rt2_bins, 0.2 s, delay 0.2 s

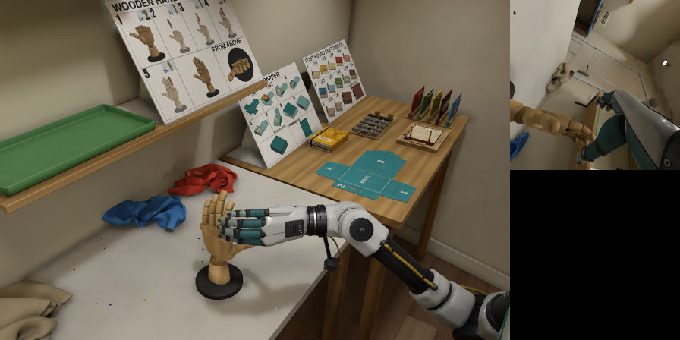R 560 -194 216, 99 3 -14, -1 99 16, 96, tips 15 -9 124, 21 103 125, 4 104 126, -13 104 122, -27 99 105. Base. Camera 112 369 761, 51 -70 -50, -81 -59 0

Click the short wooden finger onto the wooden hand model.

0 116 129 133 128 128 128 0 128 128 128 128 128 128 128 128 128 128 128 128 128 128 128 128 128 128
